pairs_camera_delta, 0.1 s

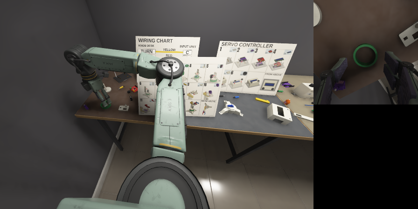R -307 -29 598, 0 66 75, 78 47 -41, 72. Base. Camera 481, 0 -67 -75

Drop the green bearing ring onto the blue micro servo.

position x=+0 y=+7 z=+11 rotation rx=-0.3 ry=-0.2 rz=-0.2 | base forward=+0 left=+0 turn_left=+0.0
